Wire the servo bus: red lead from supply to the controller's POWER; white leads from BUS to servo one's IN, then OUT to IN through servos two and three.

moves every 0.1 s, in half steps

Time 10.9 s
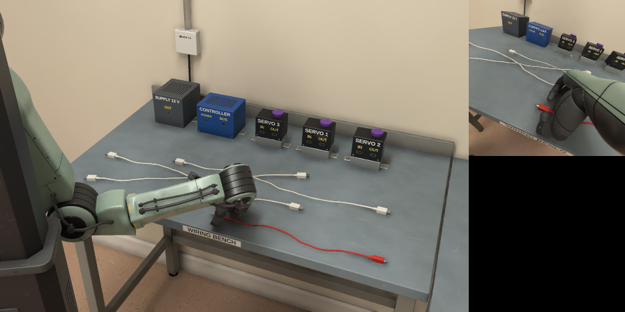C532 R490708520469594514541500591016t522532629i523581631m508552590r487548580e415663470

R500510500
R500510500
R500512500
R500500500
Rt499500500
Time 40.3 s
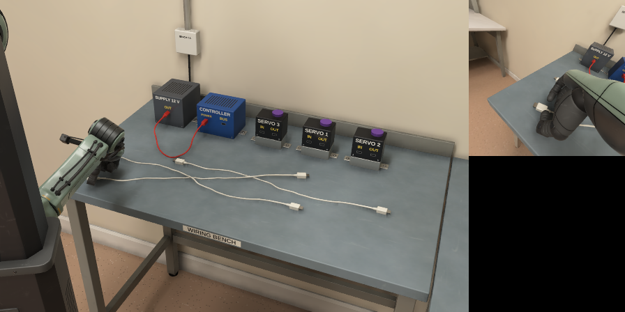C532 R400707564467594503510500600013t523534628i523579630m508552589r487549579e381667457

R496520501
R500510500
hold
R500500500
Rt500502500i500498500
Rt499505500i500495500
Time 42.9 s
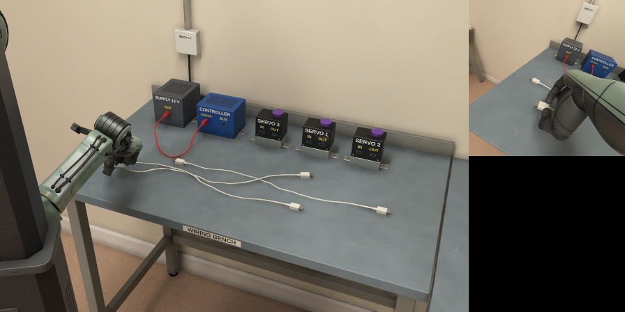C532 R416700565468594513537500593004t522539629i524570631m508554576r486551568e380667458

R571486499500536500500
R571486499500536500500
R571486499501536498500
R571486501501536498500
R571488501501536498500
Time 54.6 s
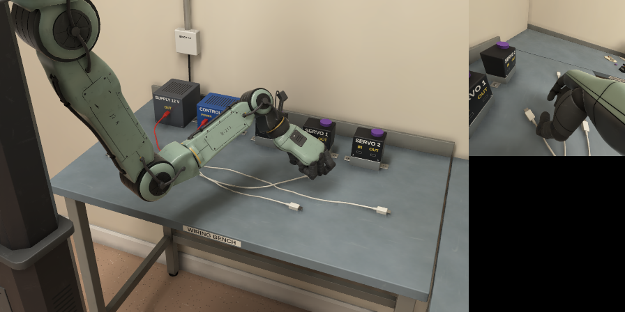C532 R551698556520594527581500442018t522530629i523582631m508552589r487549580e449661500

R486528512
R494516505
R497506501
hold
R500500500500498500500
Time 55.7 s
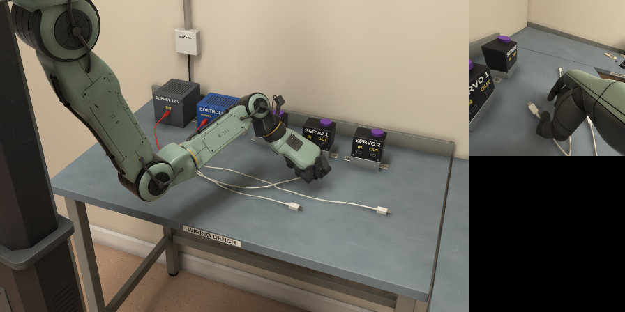C532 R550702558522594527578500437015t522532628i523580630m508552589r487549579e449661501

R503508511499530502500t501506499i501495499m500500498r500500498
R503508511499532502500t500498501i500502501m500500501r500500501
R504508514500534500500
R505508512498534499500i499503501
R505508512498532499500
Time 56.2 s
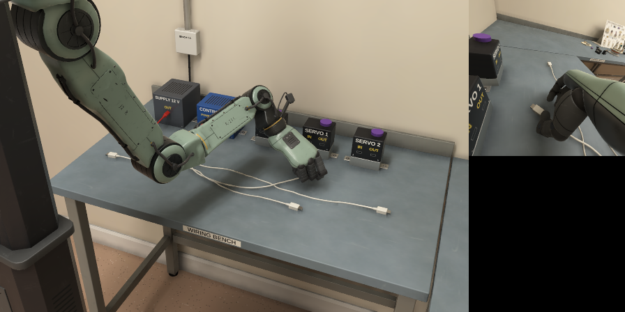C532 R552704561529594519555500417015t522532628i523580630m508552589r487548580e455656511

R504514514500530500500
R503518511499528502500
R500518506499518502500
R499516502
hold
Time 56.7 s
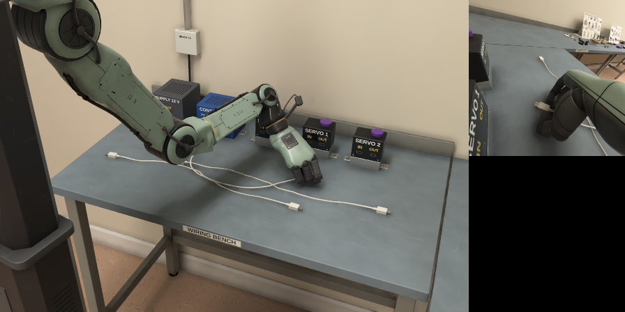C532 R552709563532594512537500407015t522532628i523580630m508552589r487548580e461650519

hold
Rt500501500i500498500
Rt500505500i501495500
hold
Ri501495500
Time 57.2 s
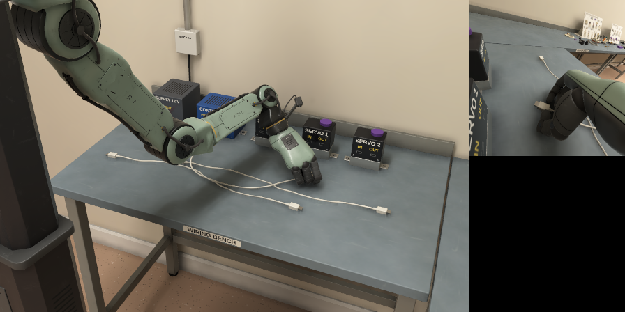C532 R552709563531594513538500407010t522536628i524576631m508552589r487548580e461650519

R500500500t500502500i500495500
Ri500495500
Rt500502500i501495500
Rt499500500i500499500
Rt501509496i502491495m500500499r500500498
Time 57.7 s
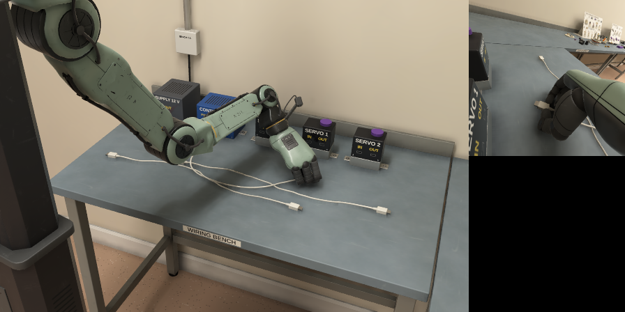C532 R552709563531594513538500407005t522538629i524571631m508552589r487548580e461650519

Rt503520490i504481488m500500496r500500496
Rt504527484i506475482
Rm500500496r500500496
Rt504528483i506473481m500500496r500500497
Rm500500496r500500497
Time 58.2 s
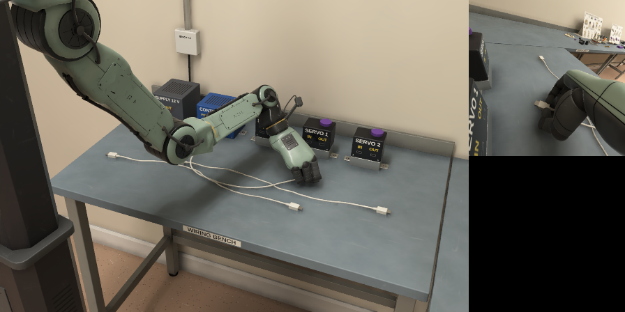C532 R552709563531594513538500407003t523539628i524570631m508553584r487549574e461650519

Rm500500496r500501497
R500496500m500500496r500501497
R499480504500496500500
R500462508500490500500m500500497r500501497
R500454515500480500500
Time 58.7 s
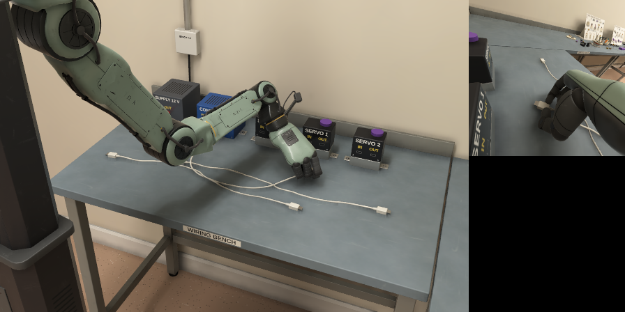C532 R552705564531594514541500409003t523540628i525570631m508553578r487550570e460651519

R499456523500472500500m500501498r500501498
R498468527498468499500
R497482529499468497500
R499492529501468498500
R500496527501468498500
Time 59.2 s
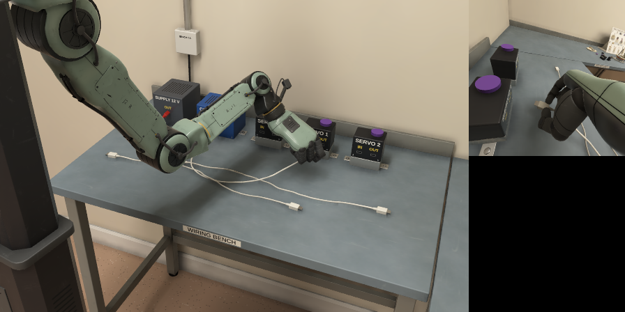C532 R552697571526594522566499425003t523540628i525570631m508554576r486551568e457654516

R498500527501468498500
R498500527501468498500
R500502527500468500500
R500504527502470501500
R499504523503474499500
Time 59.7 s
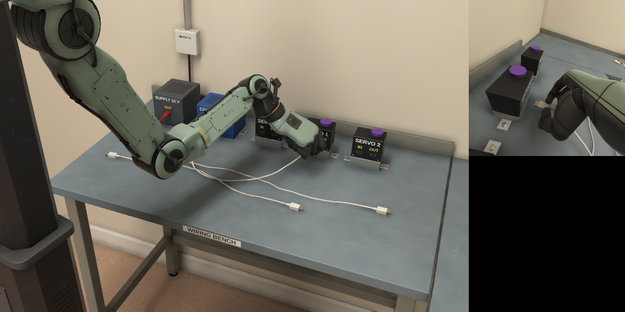C532 R551698579519594528585499448003t523540628i525570631m508554576r486551568e455656513

R499502516501480498500
R499500510500488500500
R498500506502494501500
hold
hold
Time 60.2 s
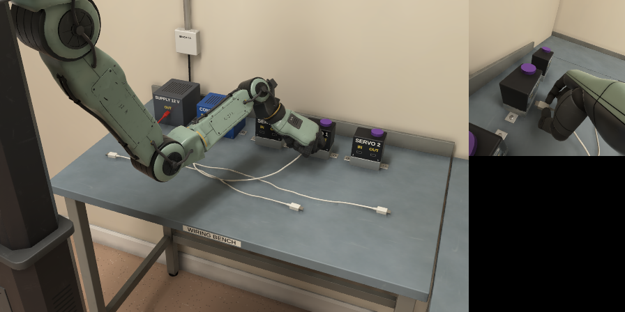C532 R551698582516594531590499457003t523540628i525570631m508554576r486551568e454656511

hold
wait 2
R503500503498502499500
R504500508498504499500
R505500510
R505500512
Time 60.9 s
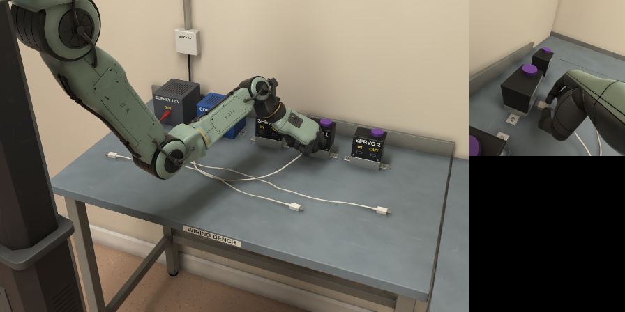C532 R552698583517594530589498455003t523540628i525570631m508554576r486551568e455655513

R505500510
R503500509
R503498511500504500500
R502498513500508500500
R503500518500510500500
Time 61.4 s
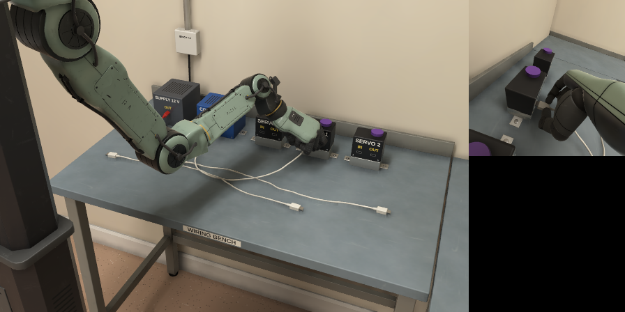C532 R553698585518594529588498453003t522540628i525570631m508554576r486551568e457653516

R504500522500510500500
R505500525500510500500
R505498525501508498500
R506500523
R504500520
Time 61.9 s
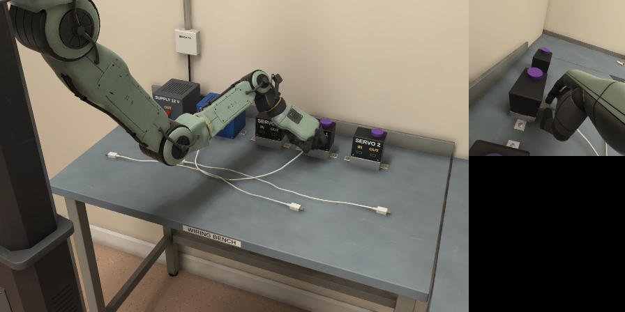C532 R553698587521594527584498445002t519541628i524571632m508554576r486551568e458651520

hold
hold
R502502513500494500500
R500502508500492500500t506521489i505477485r500501500
R498502506500492500500t502507497i502491496
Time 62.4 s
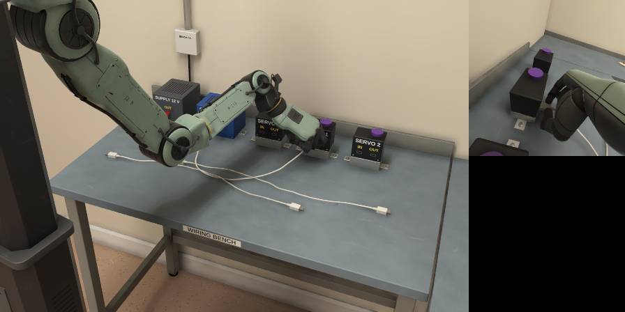C532 R553698587520594528585498448002t519541628i524571632m508554576r486551568e458651519

R497502503500494500500t499500500i501500500r500499500
R497500503500496500500t499499500i500501500r500499500
hold
R497498503t500498500i499500500
R497492501t501496500i500502499
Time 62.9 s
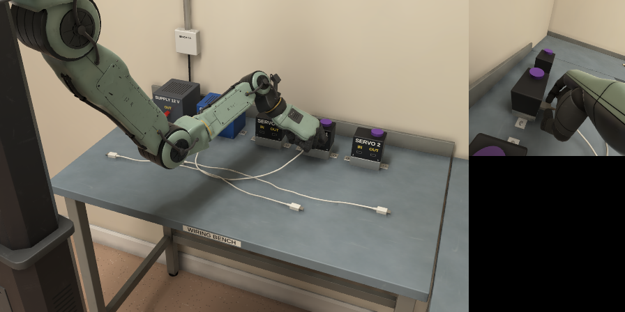C532 R553697588519594529587498450005t518540628i524574633m508554576r487550568e458652518

R495476496t502493500i500506498m500499504r500499503
R493464487t502494501i499507498m500499508r500499506
R489460476t502497501i499504499m500498509r500498508
R487464469t502499501m500500507r500499507
R490480478i500499500m500500505r500499505
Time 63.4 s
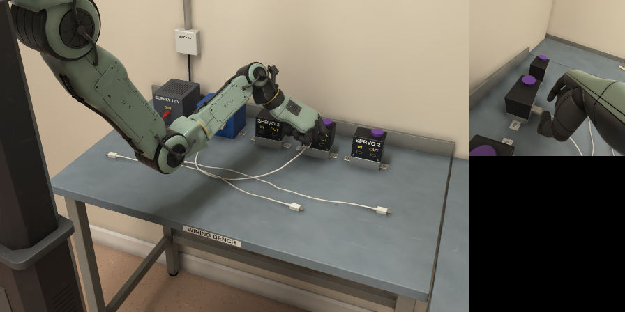C532 R551689583519594529587497450014t521533629i523580631m508552586r487548576e455654515

Rt501500500r500500503
R500500500499500502500m500500502r500500502
R502500501
hold
hold
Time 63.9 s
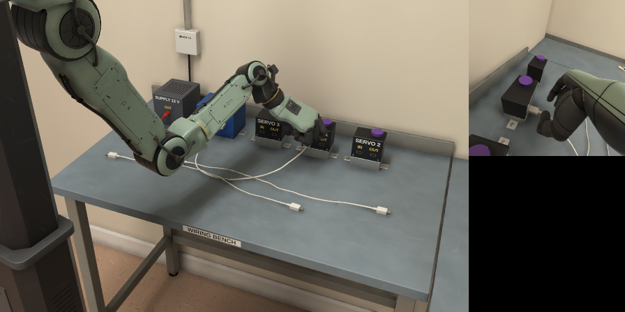C532 R550688582518594529587498450014t522533629i523580631m508552589r487548579e455655515

hold
R477502501500490500500t500497500i499503500
R449506503500480500500
R424508503500472500500i500502500
R410508506501466503500
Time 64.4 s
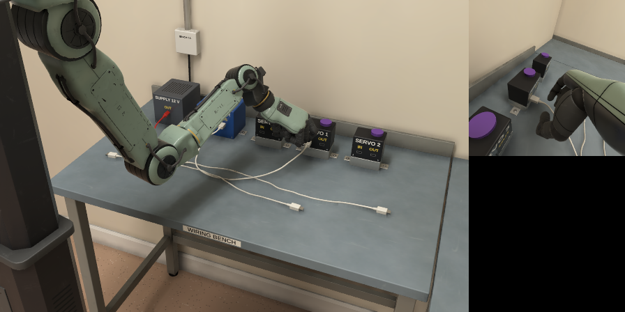C532 R540689583514594531593498462018t522530629i523582631m508552589r487548579e449659509

R406508506501464503500
R406508506501462503500
R406506506501462503500
R406504506501462503500
R406502506501462504500
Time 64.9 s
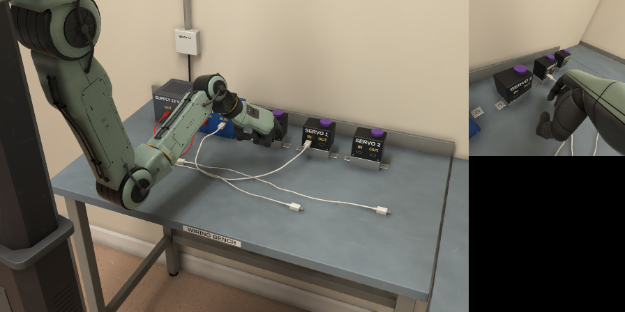C532 R514691585502594534600499496018t522530629i523582631m508552589r487548579e435665495

R404502506499462504500
R403502508499462504500
R405502508501462504500
R405500508501462504500
R404500506501462504500
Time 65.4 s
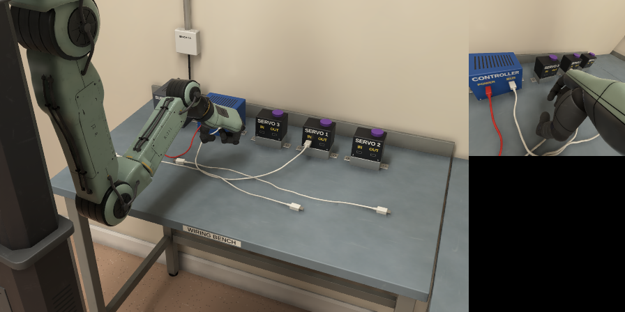C532 R487691587488594531595501532018t522530629i523582631m508552589r487548579e426667485

R403502508499462504500
R405504508499462504500
R405504508499462504500
R405504508499464504500
R403506508499462504500
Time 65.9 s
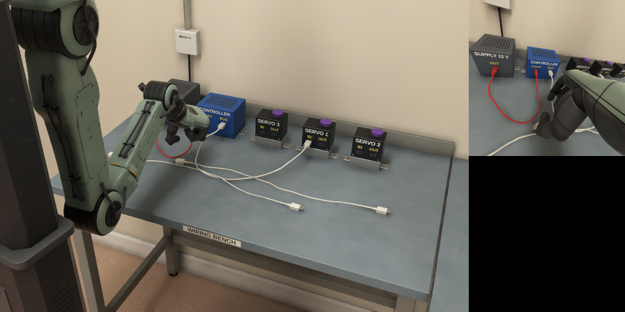C532 R460691588477594524578504562018t522530629i523582631m508552589r487548579e422668478

R403508510499462504500
R403510510499462504500
R405512508499462504500
R405516508499464504500
R407520509499464504500
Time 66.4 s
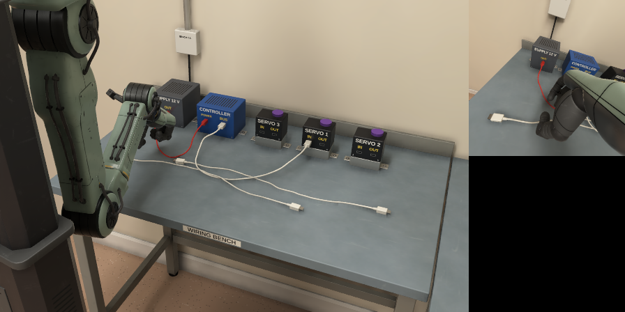C532 R433694590469594512552506585018t522530629i523582631m508552589r487548580e422668475

R418524508499468502500
R435526507499474502500
R455526505499482504500
R472520504501490503500
R485514502501494503500
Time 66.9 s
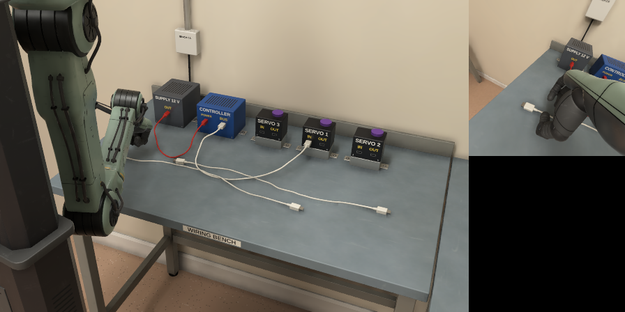C532 R417701591466594505532507594018t522530629i523582631m508552589r487548580e422668475

hold
hold
hold
hold
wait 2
R486508506t500501500i500499500
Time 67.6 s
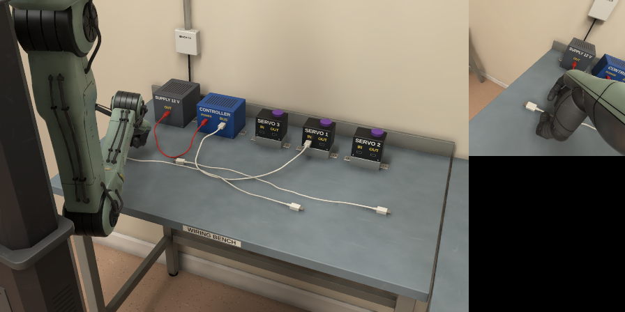C532 R416702591466594505531507595018t522530629i523582631m508552589r487548580e422668475

R472516510t501505499i501495498m500500499r500500499
R469524513t500501500i500498500m500500501r500500501
R471526512t500503499i500497499m500501500r500500499
R481526507t500499501i500501501m500500501r500500501
R496520501
